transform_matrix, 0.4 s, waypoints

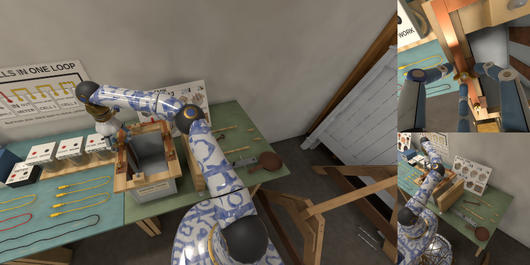R 527 331 228, 0 0 -100, -74 -67 0, 44, tips 0 -30 146, 26 15 146, -26 15 147. Base. Camera 16 128 773, 64 -19 -74, -29 -96 0
matrix: 0.668 -0.744 -0.003 0.527 -0.744 -0.668 0.001 0.331 -0.003 0.001 -1.000 0.228; gripper: 0.044; thumb: 0.000 -0.030 0.146; index: 0.026 0.015 0.146; middle: -0.026 0.015 0.147
base: 0.000 0.000 0.000

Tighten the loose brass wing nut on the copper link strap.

matrix: 0.634 -0.773 -0.003 0.526 -0.773 -0.634 -0.001 0.330 -0.001 0.002 -1.000 0.228; gripper: 0.032; thumb: 0.000 -0.022 0.146; index: 0.019 0.011 0.147; middle: -0.019 0.011 0.147
